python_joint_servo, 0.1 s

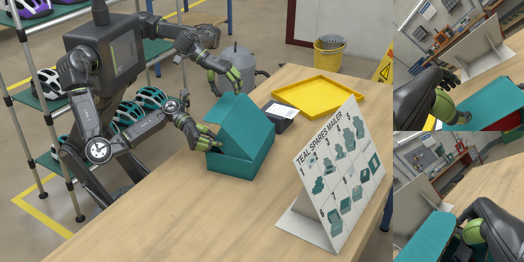R joints 31 28 -50 110 -29 -86 150, 580 -184 978, 91 23 -34, 24 -97 0, 0, tips 16 40 124, 17 53 125, 7 45 62, -10 42 56, -22 41 51. L joints 84 7 -72 94 30 -95 71, 559 -63 1107, 31 -1 -95, -95 4 -31, 63, tips 15 -8 125, 21 -86 126, 4 -86 125, -13 -84 122, -27 -83 111. Torso joints 441. Base. Camera 1047 -1194 1768, -40 73 -55, 90 44 -7
right.servo_j([0.546, 0.494, -0.871, 1.925, -0.510, -1.501, 2.609])
right.gripper.move(0.000)
right.move_thumb(0.016, 0.040, 0.124)
right.move_index(0.017, 0.053, 0.125)
right.move_middle(0.007, 0.045, 0.062)
right.move_ring(-0.010, 0.042, 0.056)
right.move_little(-0.022, 0.041, 0.051)
left.servo_j([1.463, 0.114, -1.250, 1.640, 0.521, -1.654, 1.246])
left.gripper.move(0.063)
left.move_thumb(0.015, -0.008, 0.125)
left.move_index(0.021, -0.086, 0.126)
left.move_middle(0.004, -0.086, 0.125)
left.move_ring(-0.013, -0.084, 0.122)
left.move_little(-0.027, -0.083, 0.111)
torso.move(0.441)
base.move(0.000, 0.000, 0.000)

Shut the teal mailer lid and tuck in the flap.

right.servo_j([0.546, 0.494, -0.871, 1.922, -0.508, -1.498, 2.609])
right.move_thumb(0.015, 0.054, 0.119)
right.move_index(0.019, 0.037, 0.118)
right.move_ring(-0.011, 0.043, 0.056)
right.move_little(-0.021, 0.041, 0.052)
left.servo_j([1.460, -0.001, -1.285, 1.525, 0.477, -1.665, 1.296])
left.gripper.move(0.054)
left.move_thumb(0.015, -0.011, 0.125)
left.move_index(0.021, -0.081, 0.126)
left.move_middle(0.004, -0.081, 0.125)
left.move_ring(-0.013, -0.082, 0.122)
left.move_little(-0.028, -0.085, 0.109)
